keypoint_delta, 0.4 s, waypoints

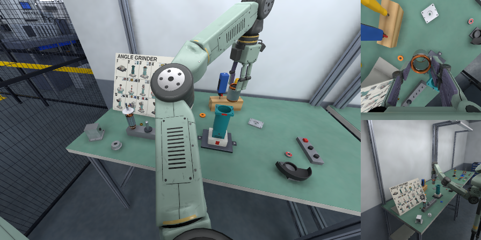R 233 224 522, 4 100 5, 37 3 -93, 48. Base. Head 23 39. Camera 479, 0 63 78, 100 0 0

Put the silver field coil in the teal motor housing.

R456464438501501485486499500
